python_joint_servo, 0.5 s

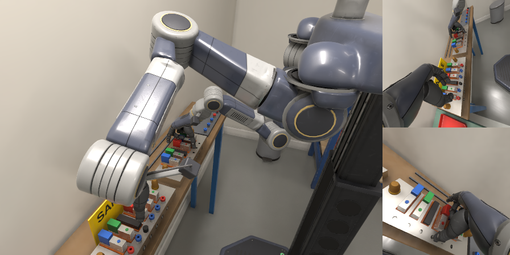R joints -55 17 24 104 -25 -86 24, 454 -20 53, 1 -2 -100, 100 0 1, 66, tips 15 -7 124, 20 102 125, 5 46 99, -10 40 63, -22 41 55. L joints 5 108 107 97 -90 -105 -152, 368 396 180, 0 0 -100, -57 82 0, 27, tips 15 -26 124, 24 -67 125, 6 -67 125, -10 -40 66, -21 -39 59. Torso joints 679. Base. Camera 156 661 581, 30 -80 -52, -93 -36 2
right.servo_j([-0.963, 0.294, 0.423, 1.821, -0.443, -1.499, 0.417])
right.gripper.move(0.066)
right.move_thumb(0.015, -0.007, 0.124)
right.move_index(0.020, 0.102, 0.125)
right.move_middle(0.005, 0.046, 0.099)
right.move_ring(-0.010, 0.040, 0.063)
right.move_little(-0.022, 0.041, 0.055)
left.servo_j([0.093, 1.888, 1.866, 1.686, -1.565, -1.830, -2.651])
left.gripper.move(0.027)
left.move_thumb(0.015, -0.026, 0.124)
left.move_index(0.024, -0.067, 0.125)
left.move_middle(0.006, -0.067, 0.125)
left.move_ring(-0.010, -0.040, 0.066)
left.move_little(-0.021, -0.039, 0.059)
torso.move(0.679)
base.move(0.000, 0.000, 0.000)

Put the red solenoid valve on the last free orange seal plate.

right.servo_j([-0.956, 0.304, 0.426, 1.801, -0.440, -1.494, 0.411])
right.gripper.move(0.096)
right.move_thumb(0.015, -0.012, 0.123)
right.move_index(0.023, 0.106, 0.124)
right.move_middle(0.006, 0.117, 0.122)
right.move_ring(-0.010, 0.040, 0.066)
right.move_little(-0.022, 0.039, 0.059)
left.servo_j([0.090, 1.885, 1.869, 1.674, -1.561, -1.826, -2.636])
left.move_ring(-0.010, -0.040, 0.065)
